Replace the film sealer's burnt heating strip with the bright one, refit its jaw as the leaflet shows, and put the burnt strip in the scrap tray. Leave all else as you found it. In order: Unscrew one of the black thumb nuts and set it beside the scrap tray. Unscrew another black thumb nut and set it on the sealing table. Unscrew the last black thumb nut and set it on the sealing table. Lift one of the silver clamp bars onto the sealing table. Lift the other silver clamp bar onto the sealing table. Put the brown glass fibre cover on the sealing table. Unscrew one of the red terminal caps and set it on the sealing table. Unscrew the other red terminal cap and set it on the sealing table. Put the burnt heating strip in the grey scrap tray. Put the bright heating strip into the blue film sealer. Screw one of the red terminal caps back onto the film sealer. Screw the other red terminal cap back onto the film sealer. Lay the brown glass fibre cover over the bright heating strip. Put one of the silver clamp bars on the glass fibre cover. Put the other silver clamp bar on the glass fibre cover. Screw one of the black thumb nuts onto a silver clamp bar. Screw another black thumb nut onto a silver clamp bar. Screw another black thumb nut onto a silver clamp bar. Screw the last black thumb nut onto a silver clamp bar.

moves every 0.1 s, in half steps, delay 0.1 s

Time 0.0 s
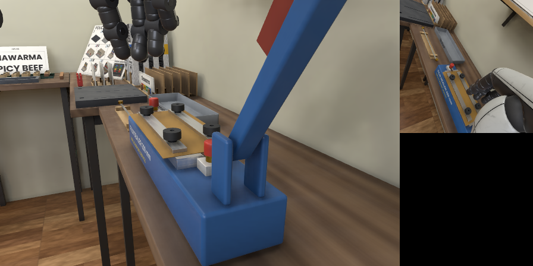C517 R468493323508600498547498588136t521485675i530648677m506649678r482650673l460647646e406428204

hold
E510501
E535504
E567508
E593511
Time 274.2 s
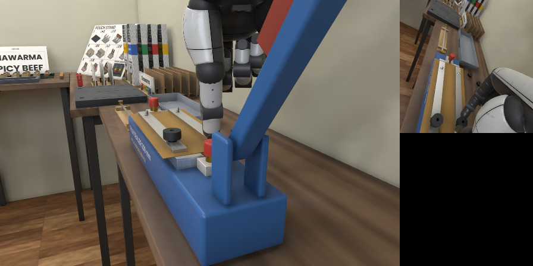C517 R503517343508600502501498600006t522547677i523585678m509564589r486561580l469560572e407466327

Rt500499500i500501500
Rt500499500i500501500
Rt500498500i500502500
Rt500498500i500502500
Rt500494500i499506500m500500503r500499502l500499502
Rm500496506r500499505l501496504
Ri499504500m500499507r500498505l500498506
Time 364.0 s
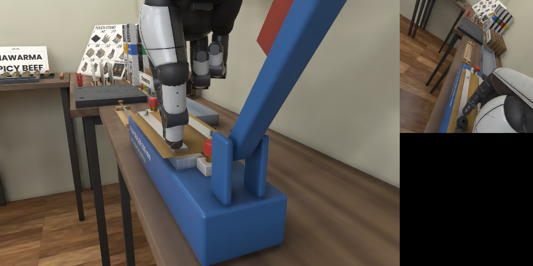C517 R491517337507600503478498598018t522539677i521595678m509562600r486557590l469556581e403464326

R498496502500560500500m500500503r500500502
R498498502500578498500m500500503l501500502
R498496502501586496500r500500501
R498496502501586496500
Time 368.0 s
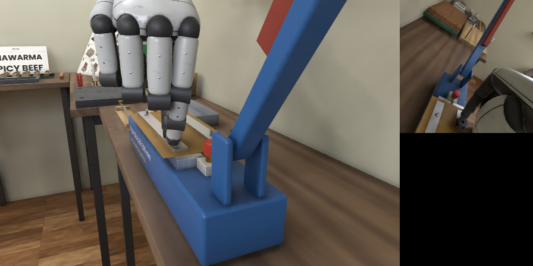C517 R494517340493600496523498403005t521547676i522585679m509562602r486557590l470556582e383459336

R500498502500460500500m500500495r500500496l501501496
R500498502500436498500m500500496r500501496
R498500502502416498500m500500496r500501496l500501497
R498500500502408498500m500500496r500501496l500501497
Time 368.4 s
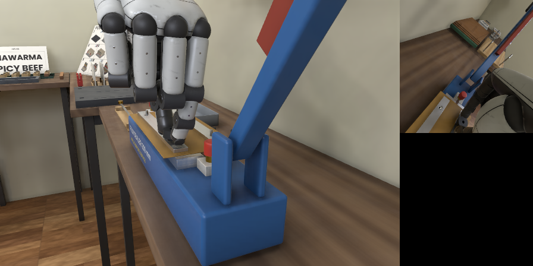C517 R493517341494600493556498417005t521547676i522585679m509562596r486558585l471557577e375458334

R498498502502410498500m500500496r500501496l500501497
R496500501503422496500m500500496l500501497
R496500499503434496500m500501497r499502498
R496500499503438496500
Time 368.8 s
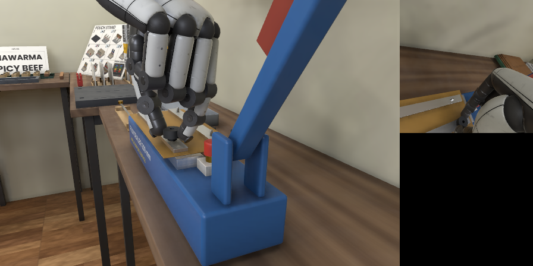C517 R492517341497600491594500465005t521548676i522585679m510562591r486559581l470559573e360459330

R496500499503442496500m500502498r499502498l500501499
R496500499502446498500
R498500500502446498500
R498500500502444498500
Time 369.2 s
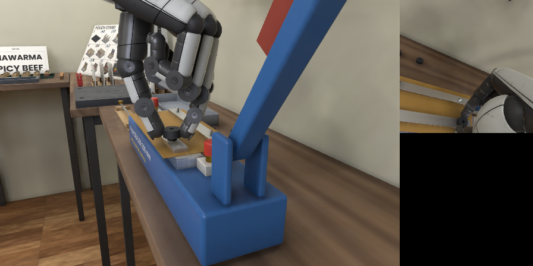C517 R491517341502600491600499507006t521548676i522586679m510564589r486561579l469560572e357459332

R498500500502444498500
R498502502502446500500
R498502502502444500500
R500500500502438500500
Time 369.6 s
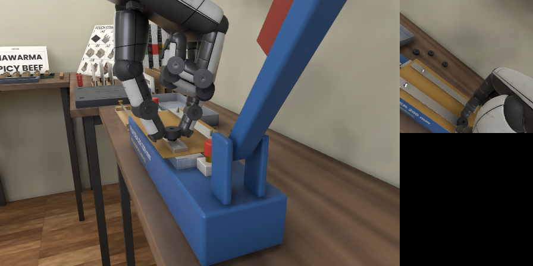C517 R490517340506600493588498547006t521548676i522585679m510564589r486561579l469560572e362458334

R500500500502432502500
R500500498502430502500
R500500498504422503500
R500500498501418504500
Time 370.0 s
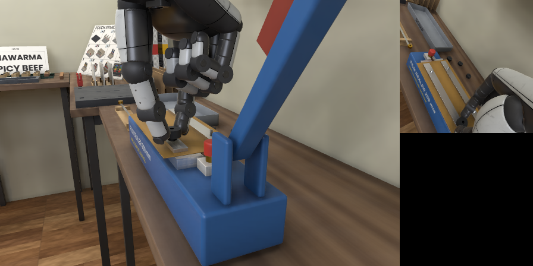C517 R490517339509600496553498585006t521547677i522585679m510564589r486561579l469560572e375458332

R500502498501414504500
R498502500501416504500
R498500500501432504500
R500502500499452504500
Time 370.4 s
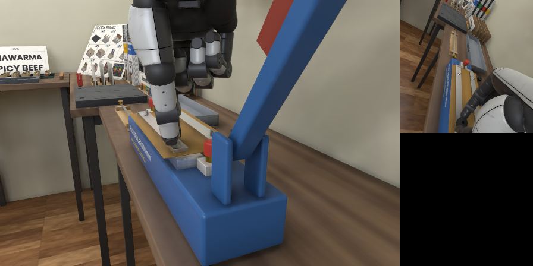C517 R491517338510599503494498600006t521547677i522584678m510564589r486561579l469560572e395461327

R500502500499474504500
hold
R498500498
hold
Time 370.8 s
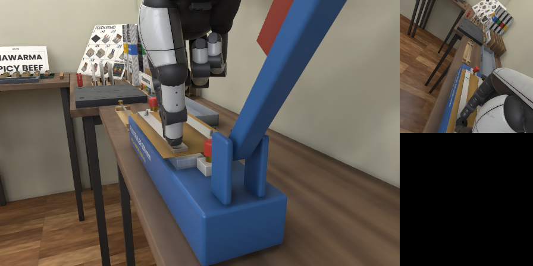C517 R491517337508600504477498597006t522547677i522584678m510564589r486561579l469560572e402464326

Rt501507498i501493498
Rt500502499i500498499
Rt500499500i500501500
Rt500498500i500501500
Rt500498500i500501500
Rt501497500i500502500
Rt500494500i499507499m500500503r500499502l500499502
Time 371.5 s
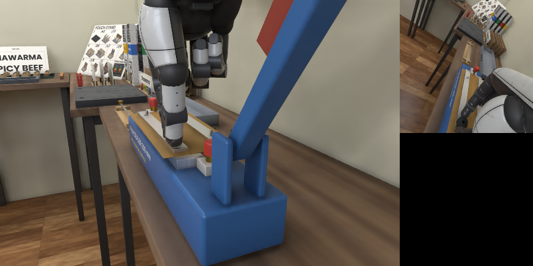C517 R491517337508600504478498597009t521545677i522587679m510564589r486561579l469560572e403464326

Ri499508499m500498507r500499505l500498505
Ri499505500m500495508r500498505l502496506
Rm499500507r500498509l501499505
Rm499501506l500501505
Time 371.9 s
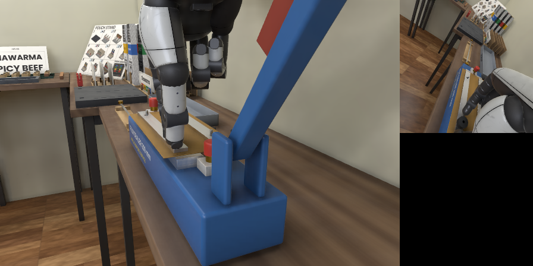C517 R491517337507600504478498597018t521539677i521595678m510561595r486559584l469557577e403464326

Rm499501506r500501505l500500504
R498498500500504500500m500499505r500500503
R498498500500520500500m500500503l500499502
R498498500500542500500m500501503r500499502l500499502
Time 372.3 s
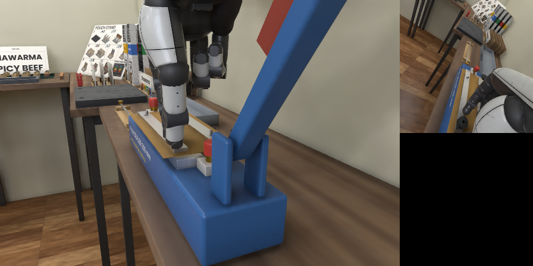C517 R491517337507600504479498598018t521539676i521595678m509561603r486558592l469557582e403464326

R498496500500564500500
R498496500500582498500l501499501
R498498500499586496500
R498498502499586496500
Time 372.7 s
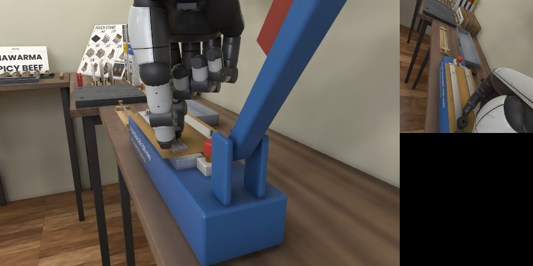C517 R491517338506600500522499597018t521539676i521595678m509562605r486557594l469555584e390460328

R498496502499580496500
R498496500499572494500
R498496500499568494500
R498496502499562496500
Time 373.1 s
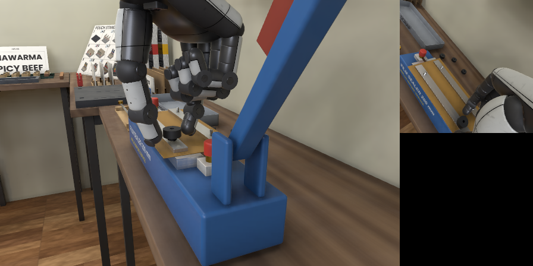C517 R490517339505600495574500568018t521539676i521595678m509562605r486557594l470555584e371458332

R498498500498558498500
R498498500498556498500
R500498500498556498500
R500496502498554498500
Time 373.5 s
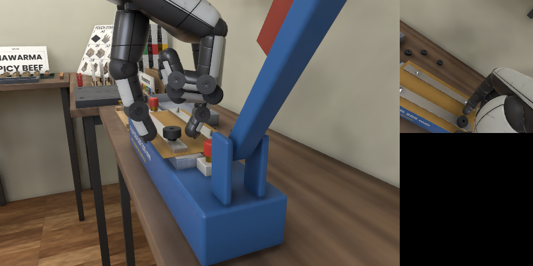C517 R491517340503600494594500533018t521539676i521595678m509562605r486557594l470555584e360459333

R500498502496554497500
R500498502496554497500
R500498502498556500500
R500498500498560500500
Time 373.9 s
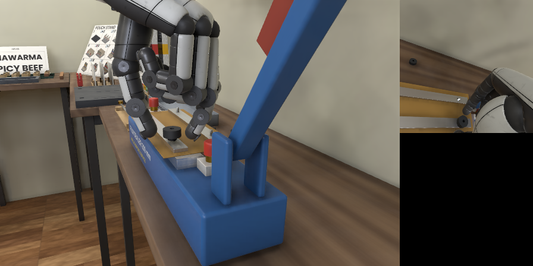C517 R491517341500600493599499488018t521539676i521595678m509562605r486557594l470555584e356459331

R502498500498564500500
R502498500498574500500
R502500500498584502500
R502500500497590504500
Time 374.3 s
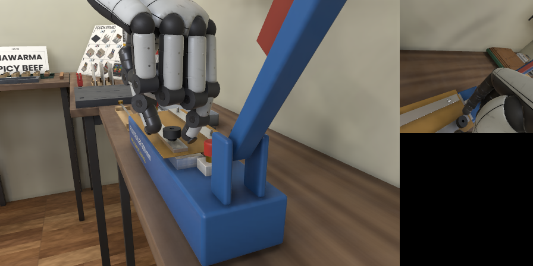C517 R492517341498600494581498441018t521539676i521595678m509562605r486557594l470555584e362458330

R504500501497586504500
R504500501497570504500
R502502500497546504500
R500502500499524504500
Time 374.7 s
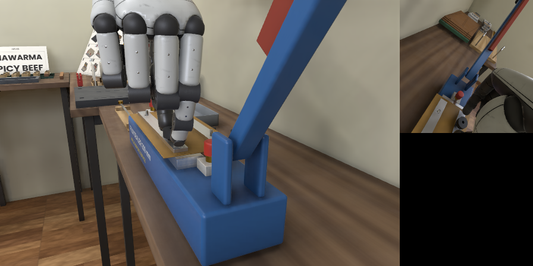C517 R494516341494600496533498406018t521539676i521595678m509562605r486557594l470555584e379458335

hold
R498498500
hold
Rt500503500i500495500
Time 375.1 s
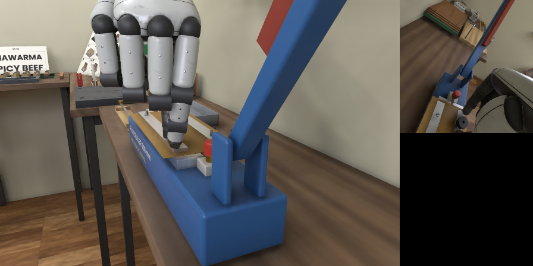C517 R494517341493600497522498403018t521539676i521595678m509562605r486557594l470555584e383459337

Rt500505500i500494500
Ri500494500
Rt500504500i501494500
Rt500504500i501494500
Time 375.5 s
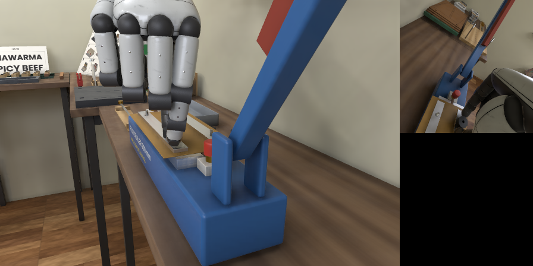C517 R494517341492600497523498403011t521543676i522588678m509562606r486557594l470555584e383459337

Rt500504500i500496500
Rt500504500i500499499
Rt500501499i501495498
Rt500504498i501491497m500499497r500500498l500501498
Rt501508498i502487497m500499495r500500496l501501496
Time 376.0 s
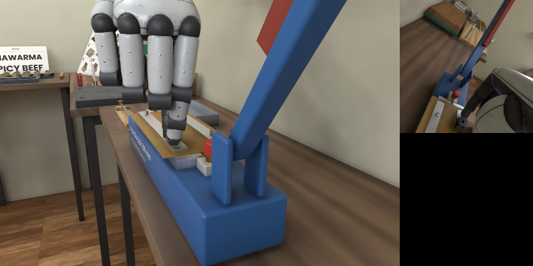C517 R494517341492600497523498403007t522547677i522587679m509562606r486557594l470555584e383459337

R500498500500494498500t501509498r500500496
R500500500500476498500m500500495r500500496l501501496
R500500500500454500500m500500495r500500496l501501497
R498500500500432500500m500500496r500501496l500501497
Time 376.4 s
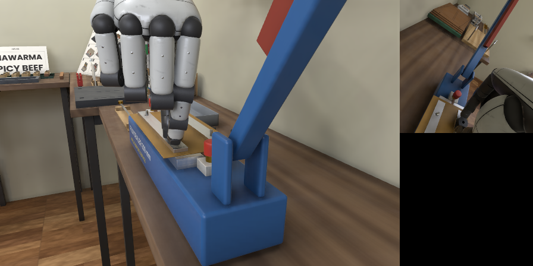C517 R494517341493600496530498405005t521547676i522584679m509562600r486557589l470556580e381458336

R498500502500416498500m500500496r500501496l500501497
R496500501502410498500m500500496r500501496l500501497
R496500501502414498500
R496500499503426496500m500500496r500501496l500501497
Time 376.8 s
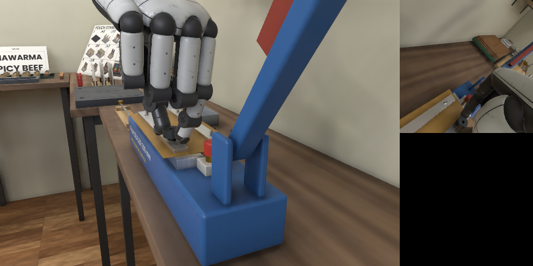C517 R493517341495600492578499437005t522547676i523585679m509562595r486558584l470558576e365458331

R496500499503436496500
R498498500503440496500m500501497r499502498
R498500500502444498500
R496500499502446498500
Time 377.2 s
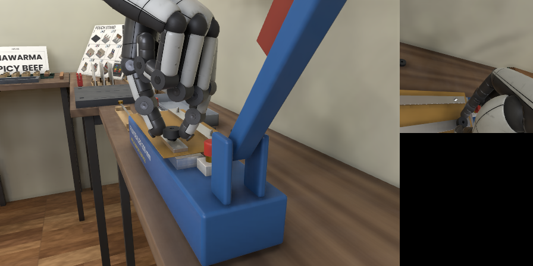C517 R492517341499600491599499484005t522547676i523585679m509563591r486559580l469559573e357459331

R496498499502446498500m500501499r500502499
R498500500502446498500
R498500500502444500500
R498500500502444500500
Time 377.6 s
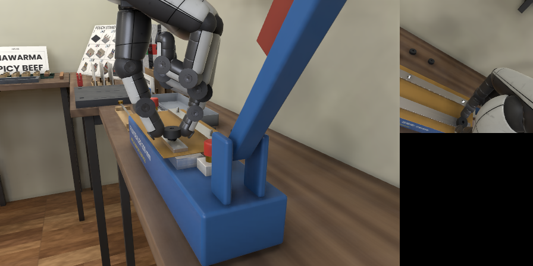C517 R491517340503600491598499520006t522548676i522585679m509564589r486561580l469559573e359459333

R498500498504442501500
R498500498504438501500
R498500498502434502500
R498500498502428502500
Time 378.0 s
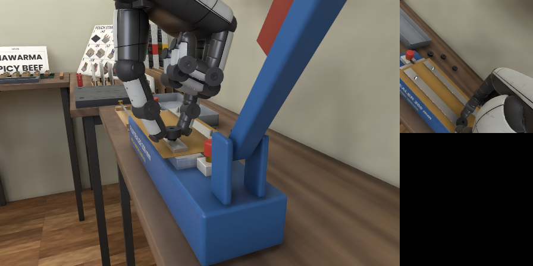C517 R490517339507600494576498564006t522547676i523585679m509564589r486561580l469559573e368458333

R498500498502422502500
R498500498502416502500
R498500498501414504500
R500500498501418506500
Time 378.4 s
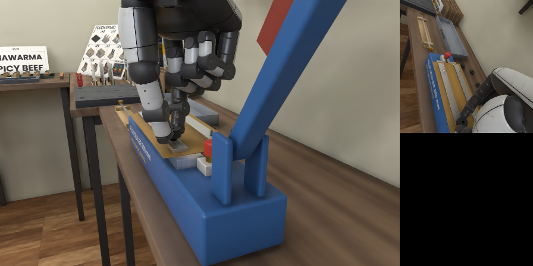C517 R490517338510599499528498596006t522547676i523585679m509564589r486561580l469559573e385459329

R500502498499434506500
R500502498499456504500
R498500498499478504500
hold
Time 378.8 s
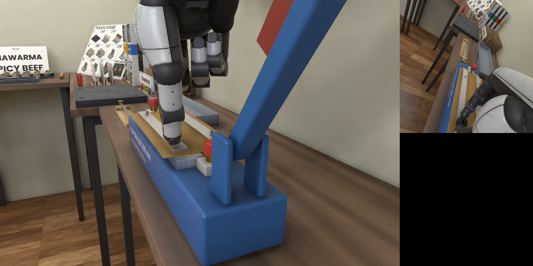C517 R491517337509599504480498598006t522547676i523585679m509564589r486561580l469559573e401463327

hold
Rt500507498i501490497
Rt500503499i500496499
Rt500499500i500501500
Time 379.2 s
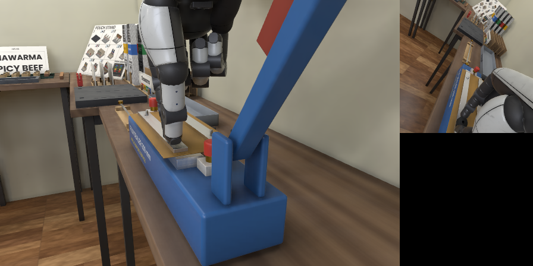C517 R491517337508600504477498597006t522547676i522585679m509564589r486561580l469559573e403464326

hold
R498500500t500498500i500501500
Rt500497500i500502500
Rt500495500i499504499m500500501r500500501l500500501
Rt500493500i499508499m500501505r500500504l501497504
Rt500496500i499506499m500498509r500499506l501497508
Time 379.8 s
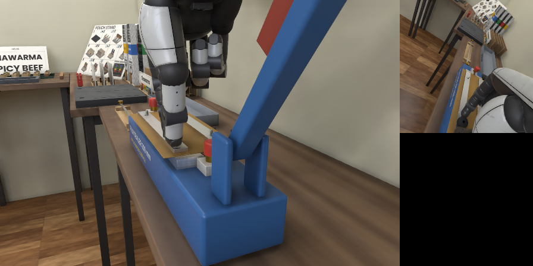C517 R491517337507600504477498597012t522543676i522589679m509564589r486561580l469559573e403464326

Ri500503500m500495508r500498505l500499505
Rm499498508r500499503l500499503
Ri500499500m499500507r500497506l500500502
R498498500500502500500m499502505r500497505l501500502
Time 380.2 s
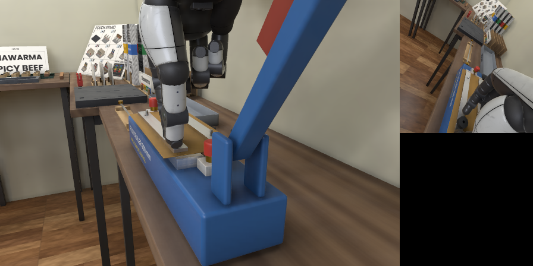C517 R491517337507600504477498597017t521539676i522595678m509560600r486559586l469556579e403464326

R498498500500516500500m500501503r500498505l501500502
R498500500500534500500r500500503l501500502
R498498500500558498500l500500503
R498498500500578498500l500500502
